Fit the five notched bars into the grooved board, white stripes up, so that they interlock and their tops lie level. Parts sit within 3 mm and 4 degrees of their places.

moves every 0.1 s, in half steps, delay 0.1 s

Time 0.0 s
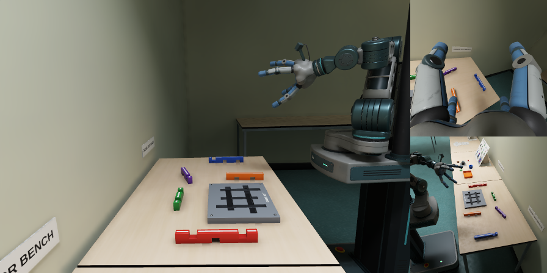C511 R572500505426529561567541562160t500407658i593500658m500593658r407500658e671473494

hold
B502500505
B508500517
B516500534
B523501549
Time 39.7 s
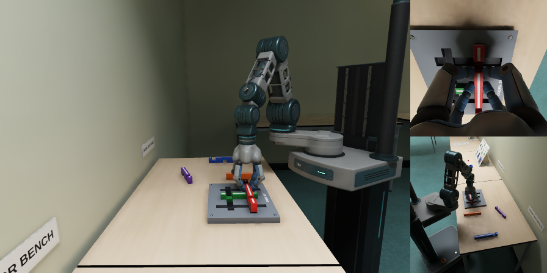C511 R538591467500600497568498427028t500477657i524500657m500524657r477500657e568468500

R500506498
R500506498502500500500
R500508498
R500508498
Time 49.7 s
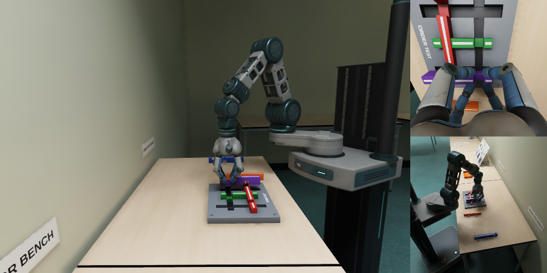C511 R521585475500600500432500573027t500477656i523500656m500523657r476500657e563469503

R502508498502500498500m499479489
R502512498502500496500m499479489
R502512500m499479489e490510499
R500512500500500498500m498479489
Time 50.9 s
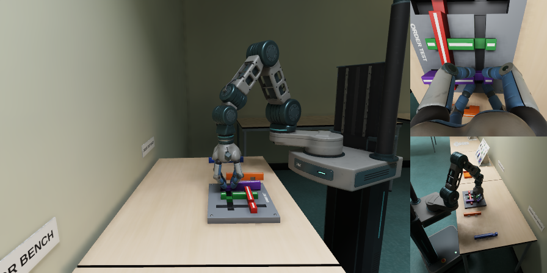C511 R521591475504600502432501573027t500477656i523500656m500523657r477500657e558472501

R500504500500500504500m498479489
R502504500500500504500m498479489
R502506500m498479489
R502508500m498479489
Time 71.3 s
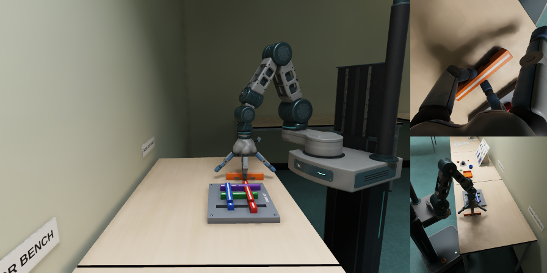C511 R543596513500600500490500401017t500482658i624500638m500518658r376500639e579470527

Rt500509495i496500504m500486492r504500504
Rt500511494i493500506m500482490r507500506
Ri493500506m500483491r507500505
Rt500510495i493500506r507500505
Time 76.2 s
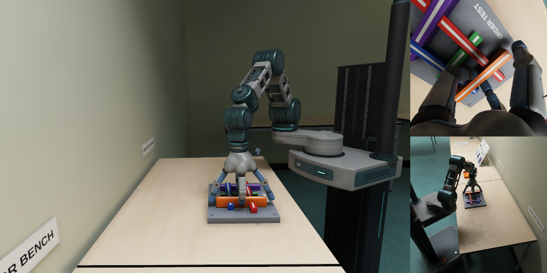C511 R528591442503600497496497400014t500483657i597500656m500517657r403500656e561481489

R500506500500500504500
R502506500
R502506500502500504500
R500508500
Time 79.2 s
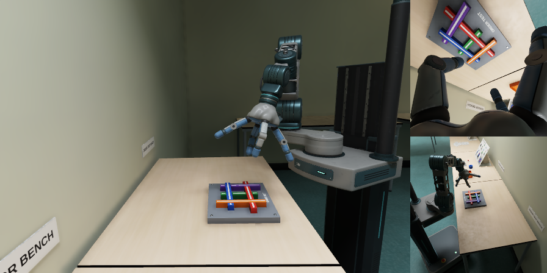C511 R539553449466592480500478402089t500445658i624500638m500554657r376500638e591464520

hold
hold
hold
hold
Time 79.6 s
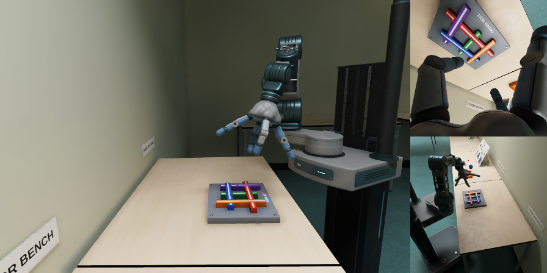C511 R540552449466592479500478402089t500445658i624500638m500554657r376500638e592464521

hold
hold
hold
hold
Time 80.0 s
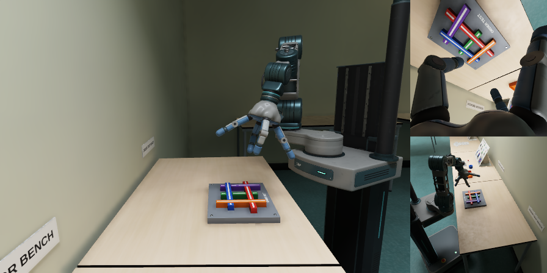C511 R540552449466592480500478402089t500445658i624500638m500554657r376500638e592464521

hold
hold
hold
hold
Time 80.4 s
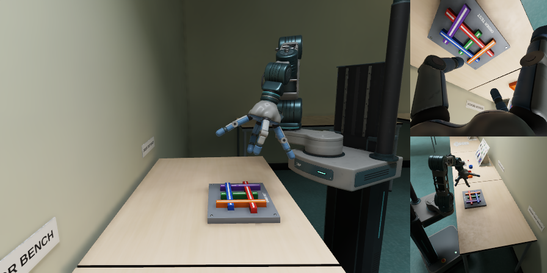C511 R540552449466592480500478402089t500445658i624500638m500554657r376500638e592464521

done
